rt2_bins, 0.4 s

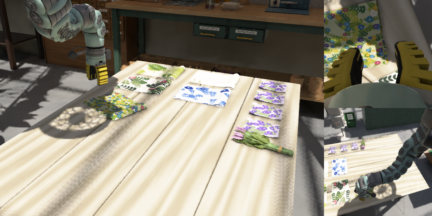R 448 328 82, -1 2 -100, -32 95 2, 47. Camera 233 -797 513, 35 83 -44, 92 -39 2

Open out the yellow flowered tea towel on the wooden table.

0 139 125 94 128 128 128 122
